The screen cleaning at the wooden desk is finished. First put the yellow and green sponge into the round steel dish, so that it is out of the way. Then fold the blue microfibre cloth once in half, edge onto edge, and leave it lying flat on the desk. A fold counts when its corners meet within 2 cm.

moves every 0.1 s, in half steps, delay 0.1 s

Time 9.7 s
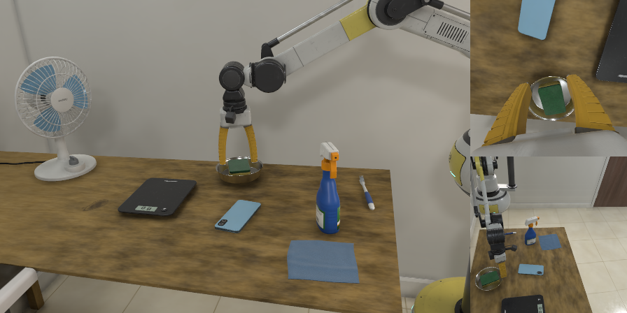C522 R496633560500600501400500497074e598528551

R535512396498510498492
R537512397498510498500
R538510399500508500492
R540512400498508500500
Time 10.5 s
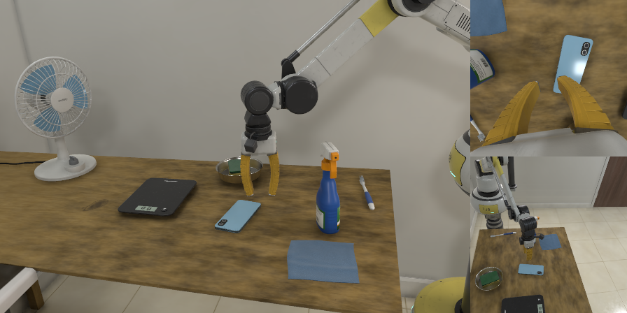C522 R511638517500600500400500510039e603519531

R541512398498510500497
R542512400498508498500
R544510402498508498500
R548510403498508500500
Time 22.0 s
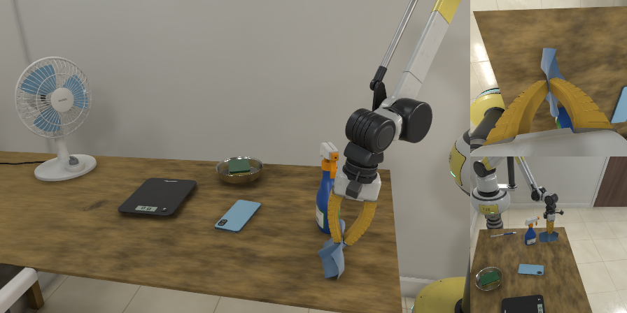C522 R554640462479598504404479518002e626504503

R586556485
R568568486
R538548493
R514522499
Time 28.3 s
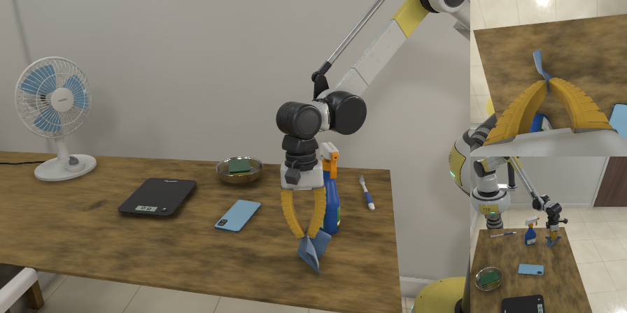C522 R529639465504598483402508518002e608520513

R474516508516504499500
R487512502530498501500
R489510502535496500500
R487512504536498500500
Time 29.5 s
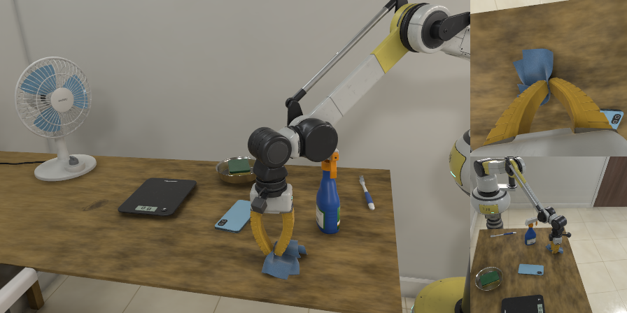C522 R514651470500600500402500520002e602536509

hold
R489500502500500500528
R481498505
R481486505
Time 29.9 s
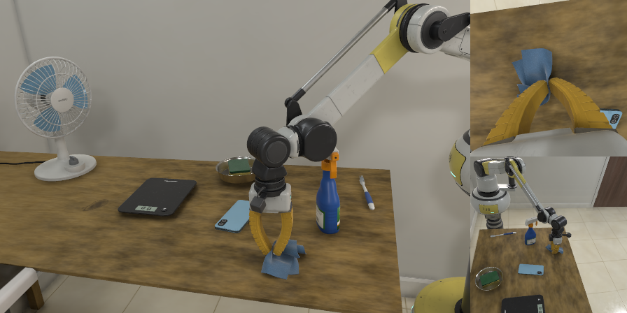C522 R513651470500600500402500520002e602537509

R489470502500500500540
R498446502500500500540
R504426501500500500540
R517418507500500500540
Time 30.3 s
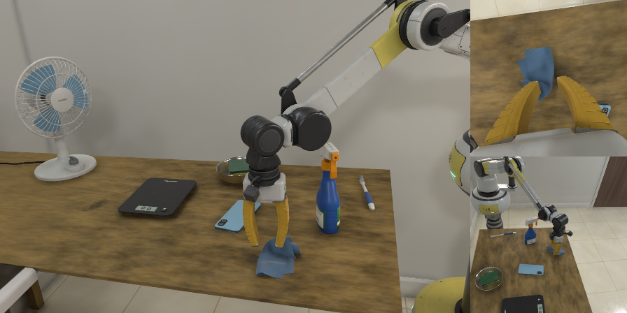C522 R511640471500600500402500520043e603532510

R528420513500500500540
R533436518500500500540
R531456518500500500540
R521480510500500500524
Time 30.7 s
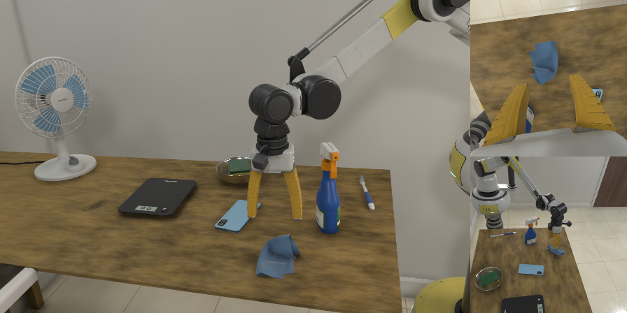C522 R517628474500600500402500520092e608521512

R508494503
hold
hold
hold
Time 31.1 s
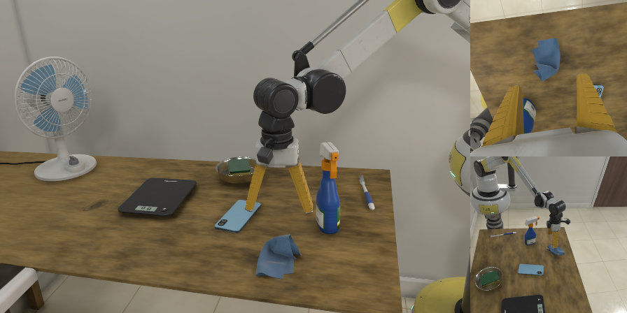C522 R519626474500600500402500520105e610517513

R502504498500492500495
R505508495500482500486
R507514493500470500500
R508518491500464500478
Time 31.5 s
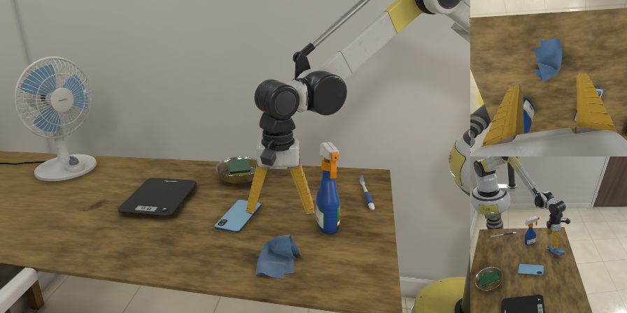C522 R519627474500600500401500511105e610517513

R508518489500460500500
R508518489500460500481
R510518490500460500500
R510520490500460500491
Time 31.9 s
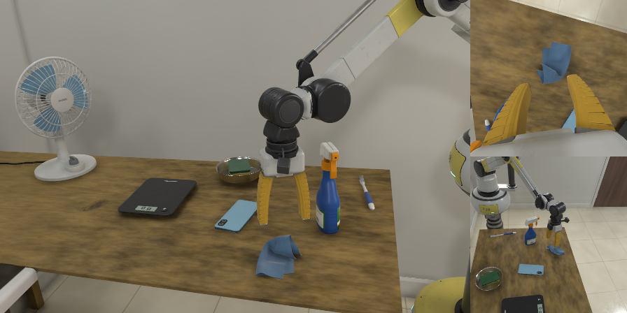C522 R521631472500600500402500483075e610518512

R508520491500458498500
R507520493500460498491
R505522493500460500500
R505522493500460500495
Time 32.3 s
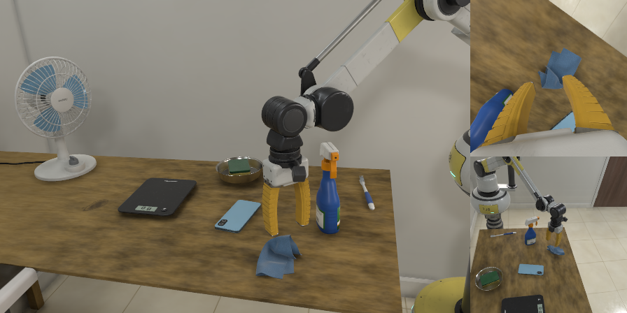C522 R523635470500600500411500455058e609520510

R505522495500460500500
R505522497500462500500
R505520497500472500500
R503522496500482500500
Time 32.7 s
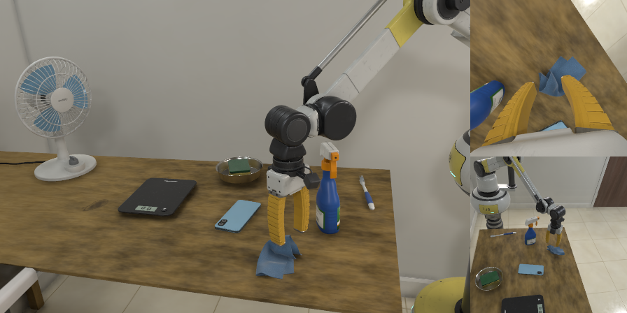C522 R524640469500600500427500432054e608522509

R500524498
R500524500
R500522500
R500522500
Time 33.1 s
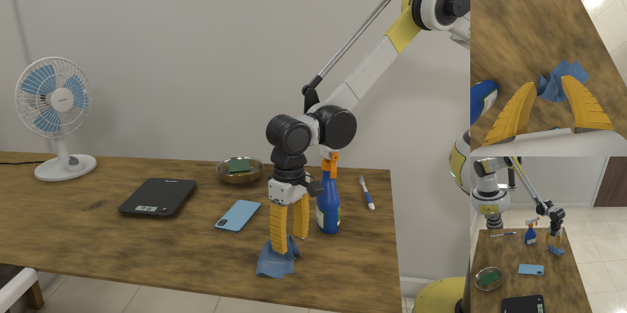C522 R524645469500600500431500428054e607526508

R500522500
R500522500
R500518500
R500514500
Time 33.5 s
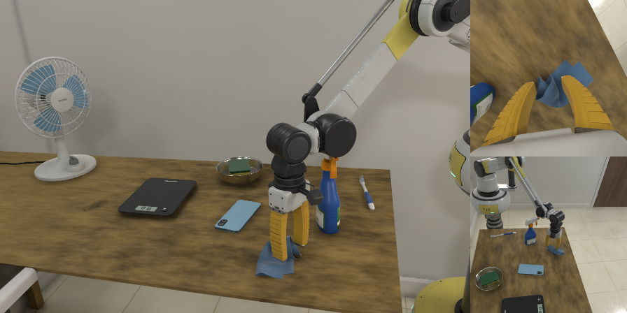C522 R524649469500600500431500428054e606528508

hold
R500502500
hold
hold
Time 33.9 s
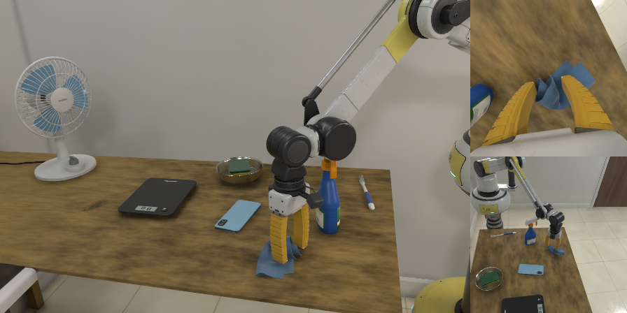C522 R524651469500600500431500428054e605529507

hold
R500500500500500500460
R500500500500500500460
R500500500500500500460
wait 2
R500500500500500500475
hold
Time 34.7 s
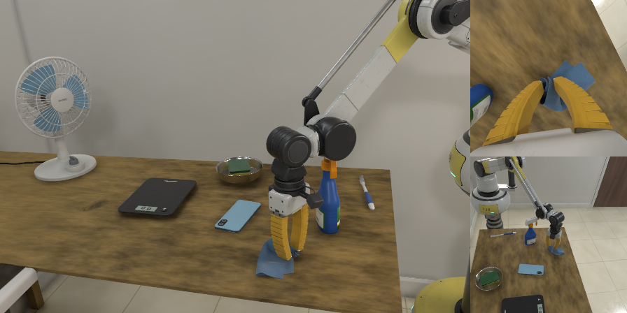C522 R524651469500600500431500428014e605529507

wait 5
R500500500500500500495
R500500500500500500495
R500500500500500500495
hold
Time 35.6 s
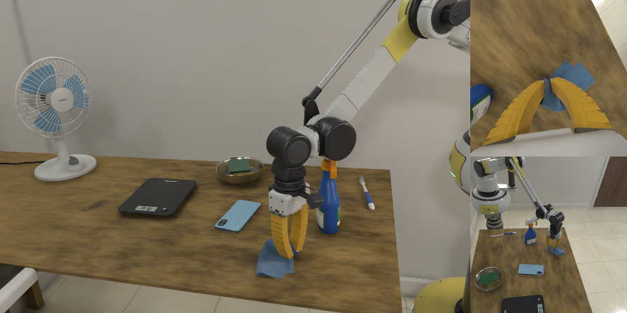C522 R524651469500600500431500428011e605529507

hold
hold
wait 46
R498492520500488500500
R497482542500474500500
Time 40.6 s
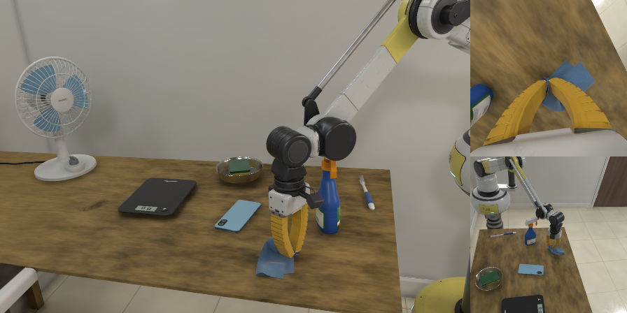C522 R524651469500600500431500428003e605529507

R494476556500468500500
R492482554500470500500
R488496555500474498500
R484510558500478498500
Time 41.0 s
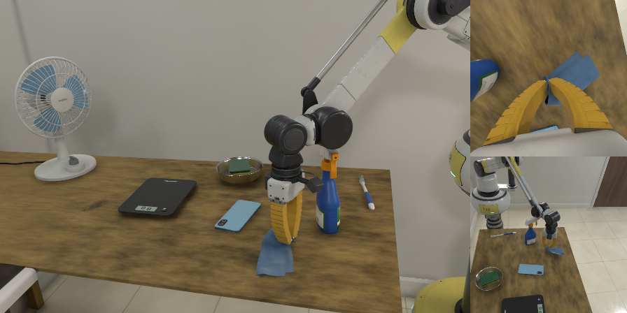C522 R523647478499600500446500416003e606524512

R482518558500480500500
R482520554502482500500
R488512534502488500500
hold
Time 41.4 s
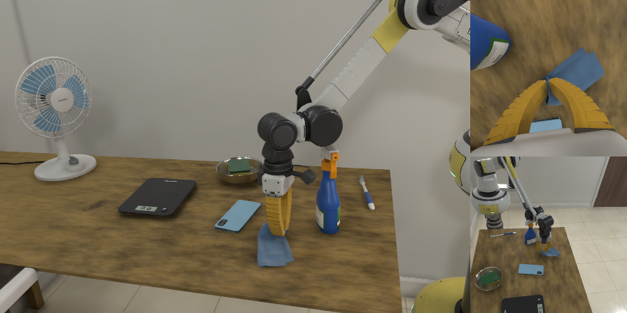C522 R519650490500600500459500409003e603526518

R500500500
hold
R500498498500498500500
R502478480498486498500
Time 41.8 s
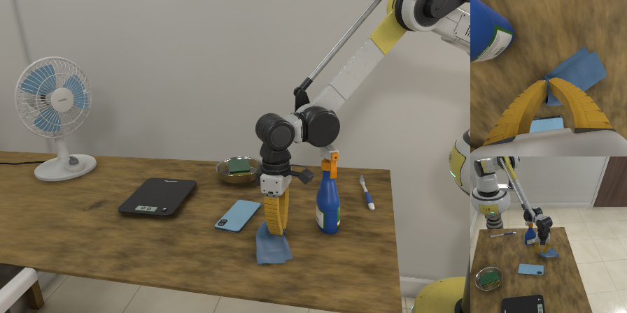C522 R519650492500600500461500408003e602526518

R503456462499472496500
R503444450499464494500
R503442448497464493500
R505444450497464493500
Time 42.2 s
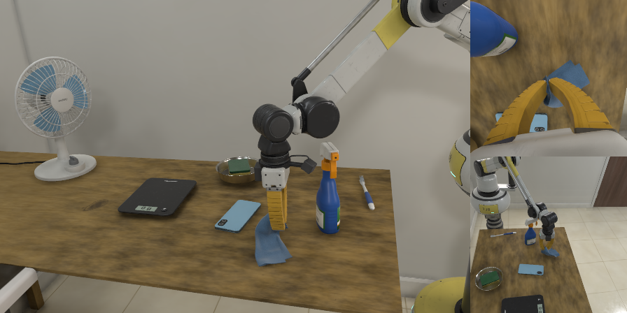C522 R519641484503600500480500402003e604524516

R505444450497464495500
R503444450497464495500
R504448456497464493500
R504476489495466491500
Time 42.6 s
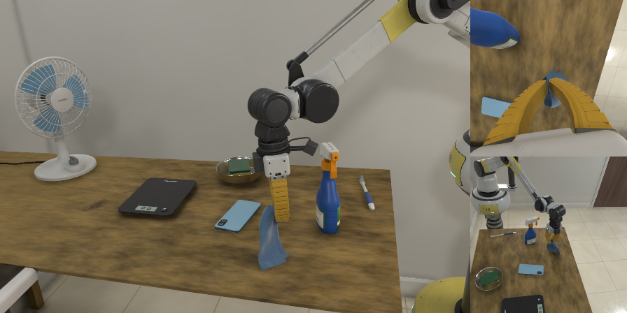C522 R520630474508600499506499400003e607522513

R504508523492466490500
R504524545490468490500
R504526547492468488500
R506526546492468488500
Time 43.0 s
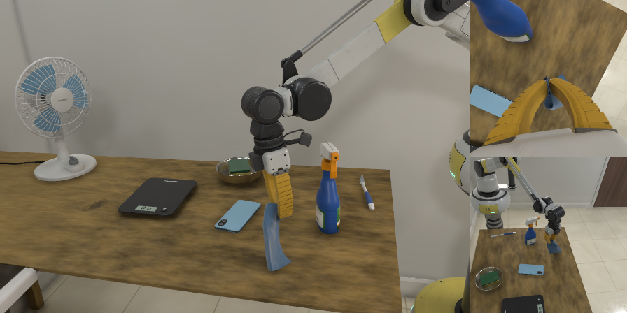C522 R521631478515599497530492405003e605523515

R502528547494470489500
R497538550500482490500
R491548551510496492500
R486556554513502494500
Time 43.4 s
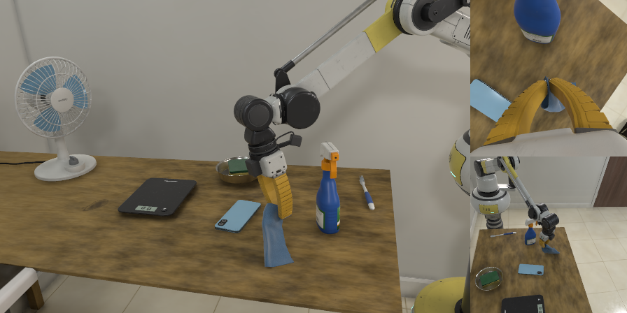C522 R521638488523597497544487411003e601528519

R486558556515504495500
R486556554515504495500
R487550550513504494500
R490532533509502495500
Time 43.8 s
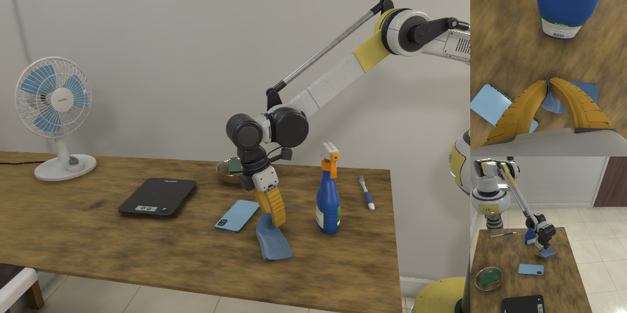C522 R518651501527596507541495409003e595543521

R496512513
R500502500
hold
R500500500
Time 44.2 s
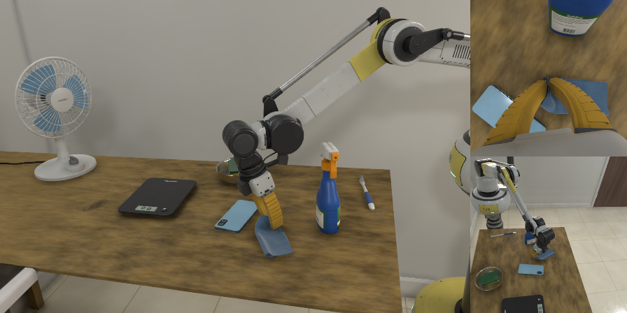C522 R517652502528595509541496409003e595546521

R500500500500500500524
R497500508
R493500515
hold
hold
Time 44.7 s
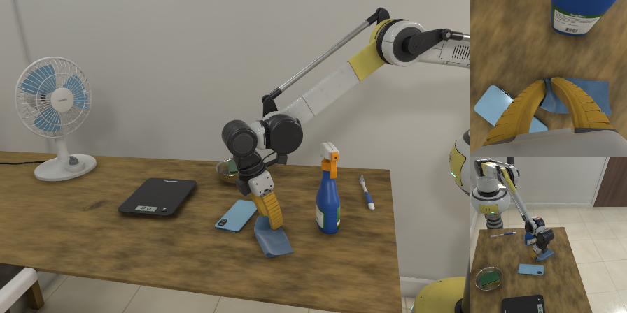C522 R517652504528595509541496409027e594546522

R500500500
hold
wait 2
R491494519
R483482536500500502512
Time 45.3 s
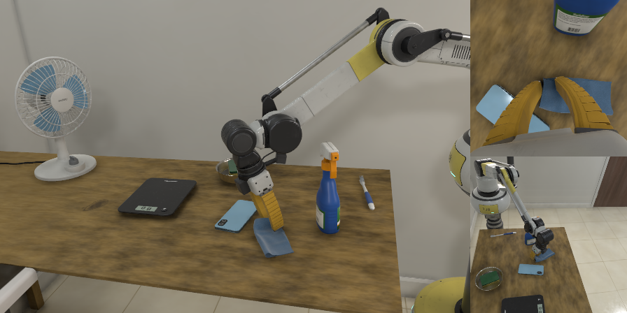C522 R517652504528595509541496409027e594546522

R486454532496500509500
R495426515493502519540
R505410497490508525540
R509406485489516527540
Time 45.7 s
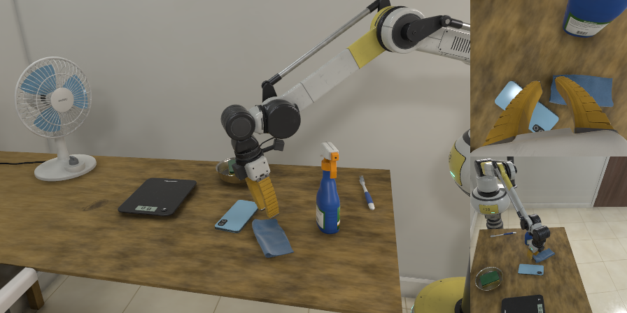C522 R514644510522597506541497409037e596536526

R515414470493520527540
R518426465497520528528
R512456476501512518500
hold
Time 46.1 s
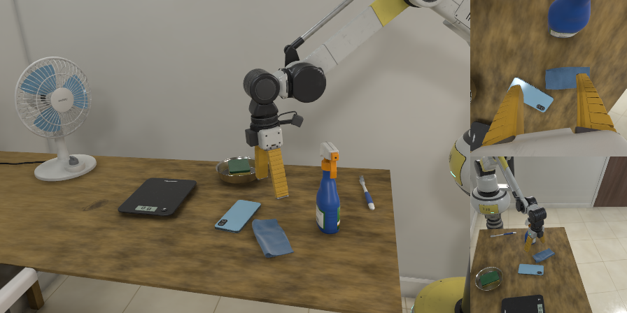C522 R517626505503600500529499404105e609512527

hold
hold
R502500500
hold
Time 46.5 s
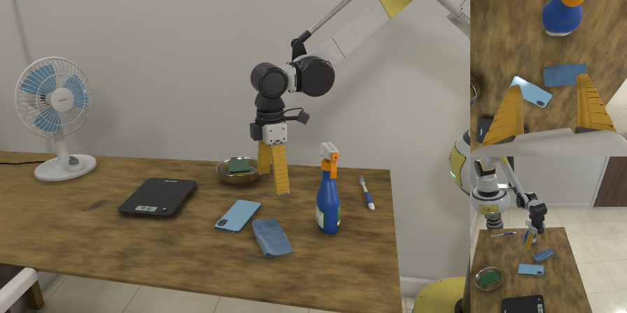C522 R517624504500600500528500404106e611510526

hold
hold
hold
hold
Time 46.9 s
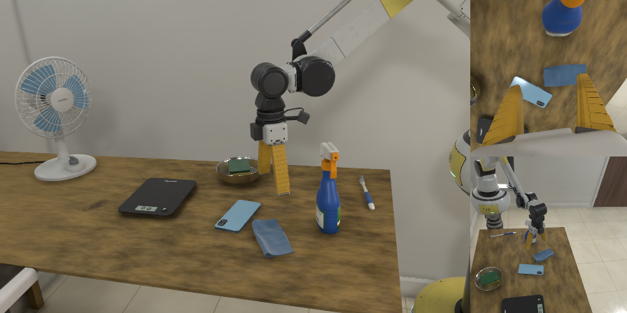C522 R518624504500600500528500404106e611510526

hold
hold
hold
hold
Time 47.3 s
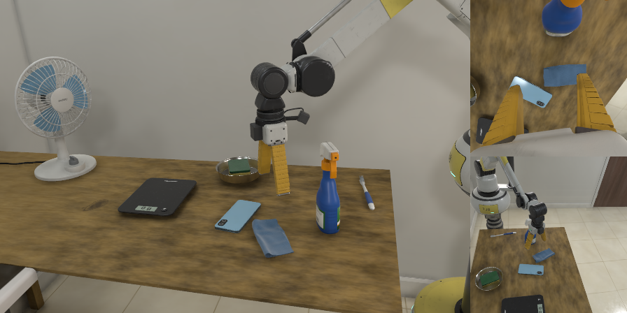C522 R518624504500600500528500404106e611510526

done
